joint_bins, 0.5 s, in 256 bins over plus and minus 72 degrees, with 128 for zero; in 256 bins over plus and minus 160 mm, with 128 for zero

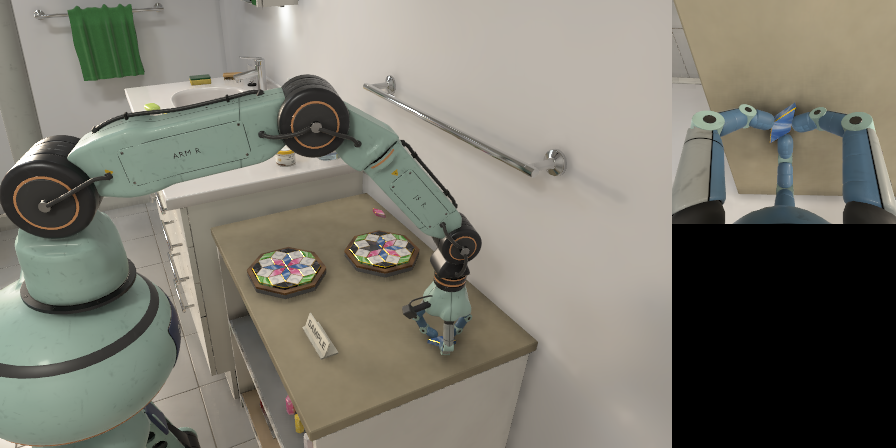R joints 15 68 68 2 40 -79, 591 -163 4, 0 0 -100, 47 88 0, 21, tips 0 -21 132, 15 10 131, -14 10 131. Torso joints 319. Base. Camera 73 -761 732, 37 78 -51, 90 -43 -1

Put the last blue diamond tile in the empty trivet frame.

128 118 133 128 133 128 11 128 128 128 129 127 128 127 127 128 128 128 128 128
